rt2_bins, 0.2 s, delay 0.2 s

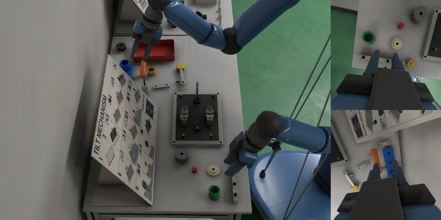R 628 -362 191, 39 1 -92, 84 -41 35, 34. L 524 128 81, 39 -18 -90, -42 -91 0, 35. Base. Camera 999 860 1286, -24 -63 -74, -92 39 -4

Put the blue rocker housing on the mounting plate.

0 138 108 111 129 153 128 163 128 128 128 128 128 128 161 128 128 128
